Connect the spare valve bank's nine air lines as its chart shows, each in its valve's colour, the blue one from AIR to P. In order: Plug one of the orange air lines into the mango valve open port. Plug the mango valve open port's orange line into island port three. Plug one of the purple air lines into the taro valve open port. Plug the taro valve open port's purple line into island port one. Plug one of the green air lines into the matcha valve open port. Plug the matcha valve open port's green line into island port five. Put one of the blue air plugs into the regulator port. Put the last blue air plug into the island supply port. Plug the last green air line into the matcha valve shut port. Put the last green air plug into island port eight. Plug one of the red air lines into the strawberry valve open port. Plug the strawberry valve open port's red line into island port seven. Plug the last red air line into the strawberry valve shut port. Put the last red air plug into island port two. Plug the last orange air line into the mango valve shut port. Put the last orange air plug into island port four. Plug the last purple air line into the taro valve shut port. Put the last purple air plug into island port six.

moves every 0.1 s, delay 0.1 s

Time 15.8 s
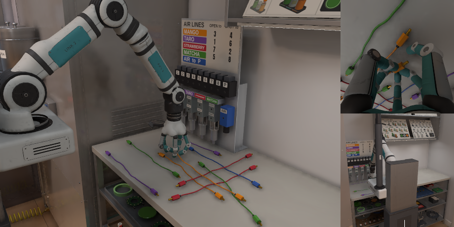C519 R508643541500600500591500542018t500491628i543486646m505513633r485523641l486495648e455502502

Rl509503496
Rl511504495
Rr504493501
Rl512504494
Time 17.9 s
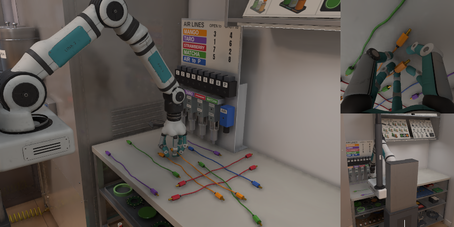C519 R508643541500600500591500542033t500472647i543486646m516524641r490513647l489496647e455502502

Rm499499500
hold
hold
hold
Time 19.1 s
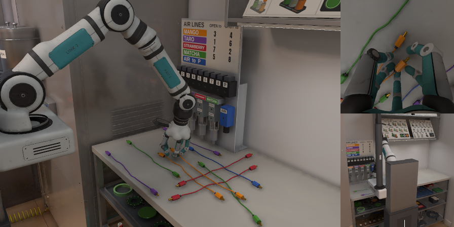C519 R508643541480596521590509543031t500473646i543486646m515523641r490513647l488496646e462505495

R501500498513500511500
R500500497512500511500
R501500498511501510500
R501500498510500509500
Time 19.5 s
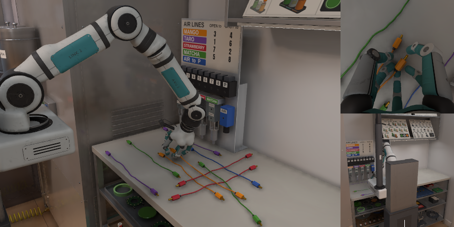C519 R508642541465586538588516545031t500473646i543486646m515523641r490513647l488496646e469511490

R500500498508500507500
R500499498506500505500
hold
hold
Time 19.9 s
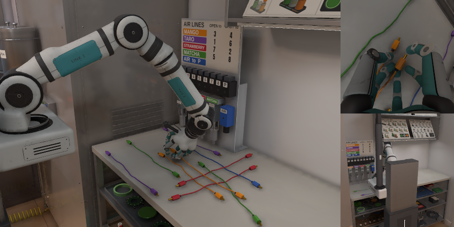C519 R508642541456576547586520547031t500473646i543486646m515523641r490513647l488496646e473517488

hold
hold
hold
R499500500
hold
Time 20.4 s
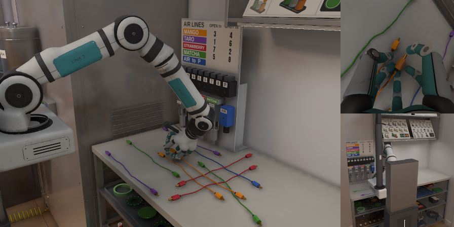C519 R508642541456576548586520547031t500473646i543486646m515523641r490513647l488496646e474517487

hold
R499499499
hold
hold
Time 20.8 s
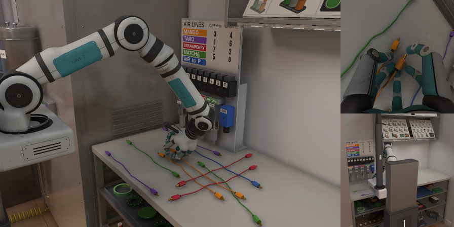C519 R508642541456576548586520547031t500473646i543486646m515523641r490513647l488496646e474517487

hold
Rt500512500i490503501m496493501
Ri492502502
Ri492502502m496493501
Ri492503502m496493501
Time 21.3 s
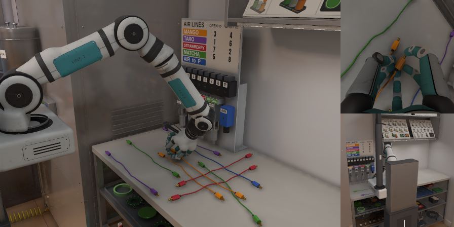C519 R508642541456576548586520547020t500484647i536488648m512518642r490513647l488496646e474517487

Ri492503501m496493500
Ri492503501m495493500
Ri492502501m495493500l501501501
Ri492503500m495493499l503502500
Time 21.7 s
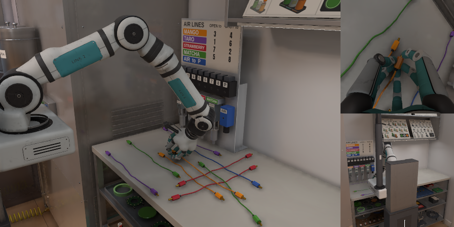C519 R508642541456576548586520547015t500485647i528491650m509512644r490513647l487495647e474517487

Rt500502500i490503499m495493499l505503499
Ri490504498m495493499l507504497
Rt500505499i489504497m496493499l507503496
Rt500506497i488504496l506502495
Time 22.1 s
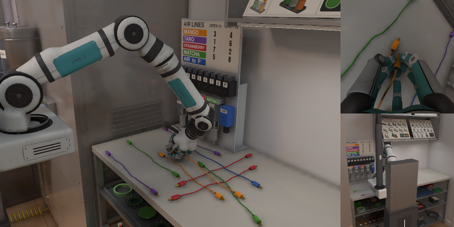C519 R508642541456576548586520547014t500484648i519494650m506510647r490513647l488497648e474517487

hold
Rt500510498i492501497m496493495r505493499l509502496
Rt500513498i482503491m494489493l511501496
Rt500513498m495489493r506492498l511500497
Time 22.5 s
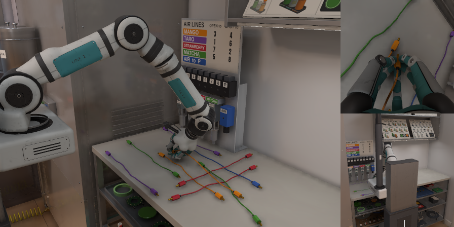C519 R508642541456576548586520547011t500486649i517497650m506511648r492511647l489498647e474517487

Rt500517494i483502491r505493496l513500495
Rt500521489r505493496l515500492
Rt500523484i484501492r508489493l515501492
Rt500517488i484500492m494488493
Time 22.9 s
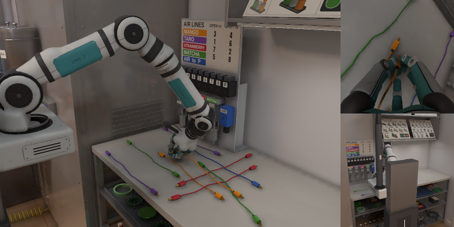C519 R508642541456576548586520547009t500489650i516498649m507512648r493510648l490497648e474517487

hold
hold
hold
Rt500489499i508498500m505507500r498503500l493497501
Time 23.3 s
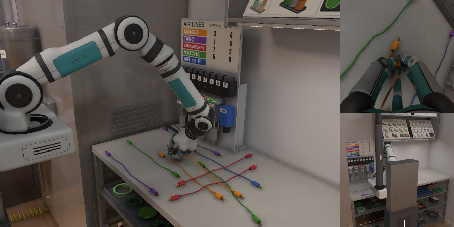C519 R508642541456576548586520547009t500488649i516498649m507512648r494510648l490497648e474517487

Rr497505500l492496501
Rt500489498i508498500m504507500r496506500
Rt500487499i509498500m504506501r498503501l498500499
Rt500491500i508496499m502503500r500499500l503502498
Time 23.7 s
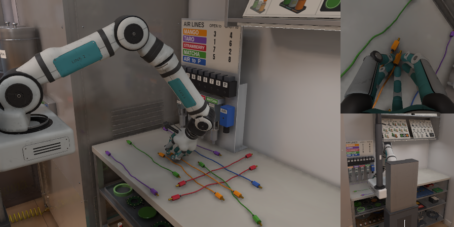C519 R508642541456576548586520547025t500477647i524496649m511518648r491514647l483494649e474517487

Rt500497501i507495499l505502498
Rt500502500i507495499m501500499
Ri508495499
Rt500502499i509496499m501500499r499500499
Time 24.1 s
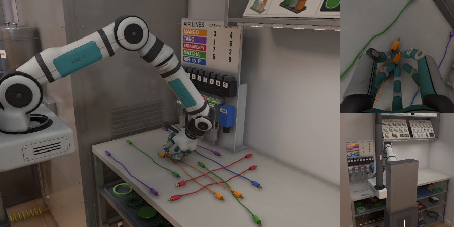C519 R508642541456576548586520547029t500472647i532491648m513520648r491513647l488496646e474517487

Ri509496499m501500499
hold
hold
R499499500498500498500
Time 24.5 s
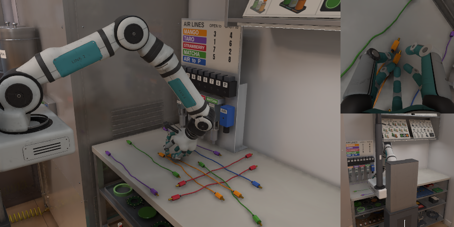C519 R508642541456576548586520547029t500473647i541487647m514520647r490513646l488496646e474517487

R498498500494500495500
R497497501490500491500
R497497502488500488500
R497498502487500488500
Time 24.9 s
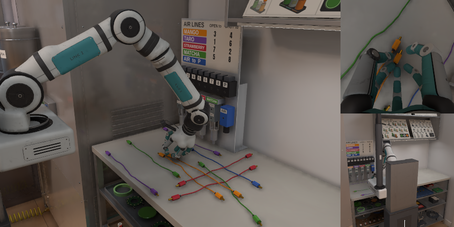C519 R508642541464584539588517545029t500473647i542486647m514520647r490513646l488496646e470513489

R497498502486500488500
R497498502486500487500
R497498502487500487500
R498498501488500489500
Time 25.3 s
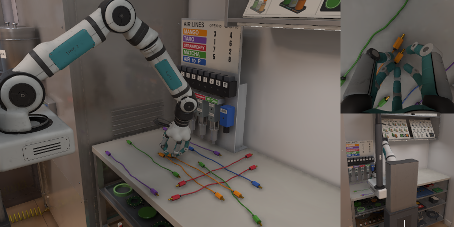C519 R507642542481596521590509542029t500473647i542486647m514520647r490513646l488496646e463505495

R499498501489500491500
R499499500491500493500
R498499500494500494500
R499499500
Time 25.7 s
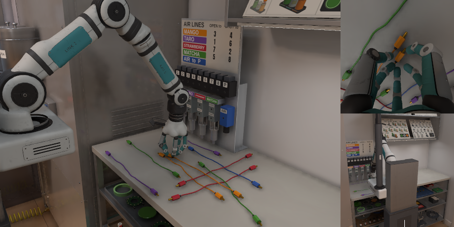C519 R507642542493600507591504541029t500473647i542486647m514520647r490513646l488496646e457502500

R500499499499500499500
hold
hold
R500499498503500503500
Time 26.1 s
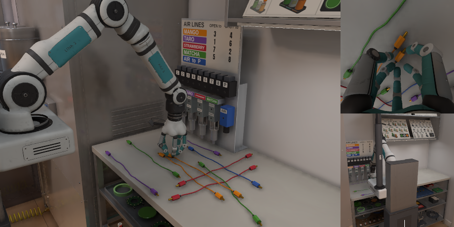C519 R507642542495600505591502541029t500473647i542486647m514520647r490513646l488496646e456502501

R500499498506500506500
R501499497510500509500
R502500496513500511500
R502500496514500512500
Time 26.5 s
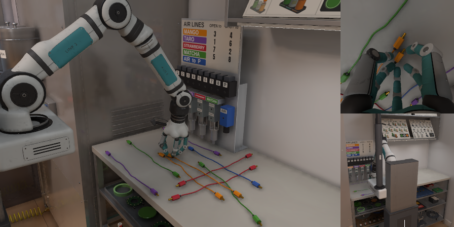C519 R507642542485598515591507542029t500473647i542486647m514520647r490513646l488496646e459503498

R502500497514500512500
R502500497514500512500
R502500496514500512500
R502500496513500511500
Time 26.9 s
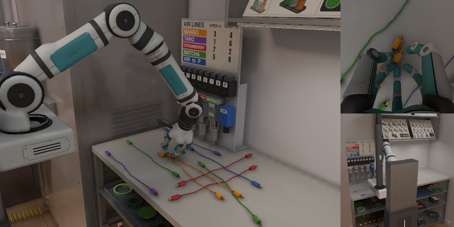C519 R508642541468588535589515544029t500473647i542486647m514520647r490513646l488496646e466509492

R501500497511500510500
R501500498508500507500
R501500498506500505500
hold
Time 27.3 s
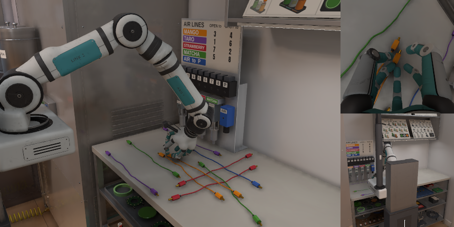C519 R508642541457577547586520547029t500473647i542486647m514520647r490513646l488496646e472516488

R499499499501500501500
hold
hold
Rt500511500i489504500m495493500
Rt500513500i492503502
